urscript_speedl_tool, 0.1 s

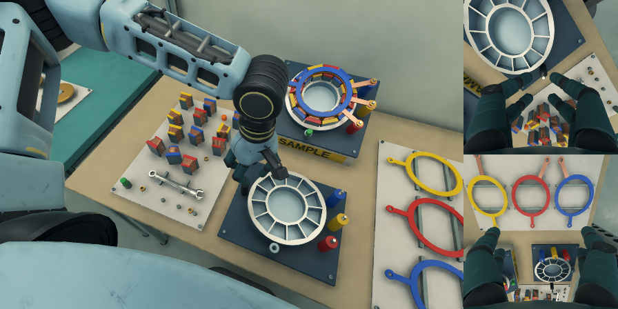R 450 310 136, 0 100 0, -38 0 -93, 112, tips 19 -66 131, 19 66 131, -19 66 131, -19 -66 131. L 41 416 236, 0 100 0, -90 0 -44, 23, tips 19 20 131, 19 -19 131, -19 -20 131, -19 19 131. Base. Camera 1441, 0 83 55, 100 0 0

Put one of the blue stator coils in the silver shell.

speedl(in_tool([0.000, 0.000, 0.000, 0.00, 0.00, 0.00]), a=5) # right
rq_move(0) # right
set_thumb([0.000, 0.000, 0.000]) # right
set_index([0.000, 0.000, 0.000]) # right
set_middle([0.000, 0.000, 0.000]) # right
set_ring([0.000, 0.000, 0.000]) # right
speedl(in_tool([-0.273, 0.026, -0.051, 0.04, -0.48, -0.36]), a=5) # left
rq_move(201) # left
set_thumb([0.000, 0.000, 0.000]) # left
set_index([0.000, 0.000, 0.000]) # left
set_middle([0.000, 0.000, 0.000]) # left
set_ring([0.000, 0.000, 0.000]) # left
set_base([0.000, 0.000, 0.00])
